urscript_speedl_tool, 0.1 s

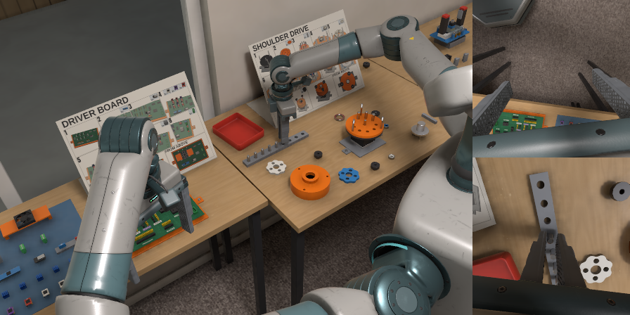R 79 1005 1219, 1 100 1, 25 0 -97, 16. L -191 689 534, 0 100 0, -64 0 -77, 128. Base. Camera 1046, -5 66 75, 100 8 0

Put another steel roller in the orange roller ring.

speedl(in_tool([0.003, 0.001, 0.004, 0.00, 0.00, 0.00]), a=5) # right
rq_move(224) # right
speedl(in_tool([0.000, 0.000, 0.000, 0.00, 0.00, 0.00]), a=5) # left
rq_move(0) # left
set_base([0.000, 0.000, 0.00])
